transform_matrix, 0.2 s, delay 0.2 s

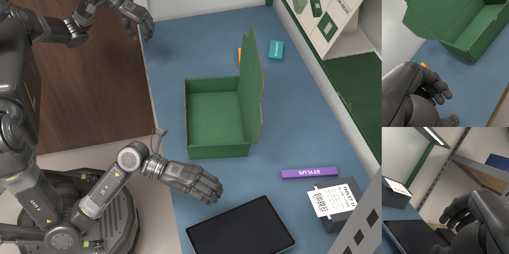R 528 -376 122, 59 -33 -73, 56 -49 67, 33, tips 15 23 125, 21 71 126, 4 71 125, -12 72 122, -27 73 109. L 421 249 154, 12 -7 -99, -84 52 -14, 24, tips 15 -27 124, 21 -66 125, 3 -66 125, -12 -67 121, -27 -69 109. Base. Camera 411 -875 1036, 9 62 -78, 98 -20 -4
right matrix: 0.581 0.560 0.591 0.528 0.808 -0.485 -0.334 -0.376 0.100 0.671 -0.734 0.122; gripper: 0.033; thumb: 0.015 0.023 0.125; index: 0.021 0.071 0.126; middle: 0.004 0.071 0.125; ring: -0.012 0.072 0.122; little: -0.027 0.073 0.109
left matrix: -0.524 -0.843 0.120 0.421 -0.852 0.520 -0.070 0.249 -0.003 -0.138 -0.990 0.154; gripper: 0.024; thumb: 0.015 -0.027 0.124; index: 0.021 -0.066 0.125; middle: 0.003 -0.066 0.125; ring: -0.012 -0.067 0.121; little: -0.027 -0.069 0.109
base: 0.000 0.000 0.000

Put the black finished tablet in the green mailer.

right matrix: 0.767 0.314 0.560 0.539 0.603 -0.652 -0.460 -0.389 0.221 0.690 -0.689 0.085; thumb: 0.015 0.022 0.125; middle: 0.004 0.070 0.125
left matrix: -0.524 -0.843 0.119 0.421 -0.852 0.520 -0.070 0.249 -0.003 -0.138 -0.990 0.153; middle: 0.004 -0.067 0.126
